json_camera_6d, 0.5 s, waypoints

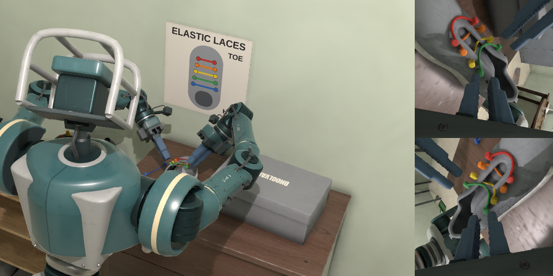R -44 73 1730, -70 70 15, 54 38 75, 13. L -132 57 1749, 48 87 -11, 23 -24 -94, 13. Base. Camera 1113, 7 -84 -54
{"right": {"position": [-0.044, 0.073, 1.730], "rotation": [-0.462, -0.607, 0.646, 0.540, 0.385, 0.748], "gripper": 0.013}, "left": {"position": [-0.132, 0.057, 1.749], "rotation": [0.848, -0.426, 0.315, 0.227, -0.244, -0.943], "gripper": 0.013}, "base": [0.000, 0.000, 0.000]}

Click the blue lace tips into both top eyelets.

{"right": {"position": [-0.038, 0.060, 1.724], "rotation": [-0.463, -0.607, 0.646, 0.540, 0.385, 0.749], "gripper": 0.013}, "left": {"position": [-0.134, 0.042, 1.745], "rotation": [0.848, -0.427, 0.314, 0.227, -0.244, -0.943], "gripper": 0.013}, "base": [0.000, 0.000, 0.000]}
